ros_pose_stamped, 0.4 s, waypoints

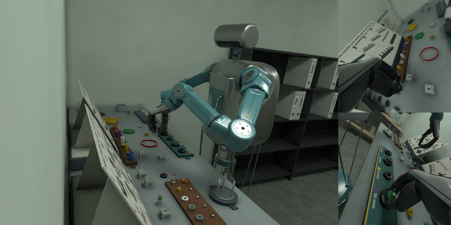R 359 -143 42, 0 0 -100, 27 96 0, 22, tips 15 27 124, 24 64 126, 6 64 125. L 449 193 164, 0 0 -100, -86 51 0, 9, tips 15 -33 124, 24 -57 126, 6 -58 125. Base. Camera 579 1152 514, -17 -95 -26, -98 15 10
right_pose: {position: {x: 0.3585, y: -0.1435, z: 0.0418}, orientation: {x: 0.136, y: 0.991, z: 0.001, w: 0.001}}
right_gripper: {position: 0.0222}
right_thumb: {thumb_x: 0.0153, thumb_y: 0.0268, thumb_z: 0.1243}
right_index: {index_x: 0.0244, index_y: 0.0640, index_z: 0.1258}
right_middle: {middle_x: 0.0056, middle_y: 0.0639, middle_z: 0.1248}
left_pose: {position: {x: 0.4486, y: 0.1933, z: 0.1642}, orientation: {x: 0.497, y: -0.868, z: 0.001, w: 0.001}}
left_gripper: {position: 0.0091}
left_thumb: {thumb_x: 0.0152, thumb_y: -0.0333, thumb_z: 0.1242}
left_index: {index_x: 0.0236, index_y: -0.0566, index_z: 0.1256}
left_middle: {middle_x: 0.0062, middle_y: -0.0582, middle_z: 0.1247}
base: {forward: 0.0000, left: 0.0000, turn_left: 0.000}

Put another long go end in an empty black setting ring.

right_pose: {position: {x: 0.3573, y: -0.1439, z: 0.0511}, orientation: {x: 0.136, y: 0.991, z: 0.000, w: 0.000}}
right_gripper: {position: 0.0275}
right_thumb: {thumb_x: 0.0150, thumb_y: 0.0239, thumb_z: 0.1244}
right_index: {index_x: 0.0242, index_y: 0.0663, index_z: 0.1259}
right_middle: {middle_x: 0.0058, middle_y: 0.0663, middle_z: 0.1249}
left_pose: {position: {x: 0.4114, y: 0.1441, z: 0.1648}, orientation: {x: 0.412, y: -0.911, z: 0.001, w: 0.001}}
left_gripper: {position: 0.0000}
left_thumb: {thumb_x: 0.0168, thumb_y: -0.0483, thumb_z: 0.1192}
left_index: {index_x: 0.0222, index_y: -0.0486, index_z: 0.1225}
left_middle: {middle_x: 0.0055, middle_y: -0.0509, middle_z: 0.1215}
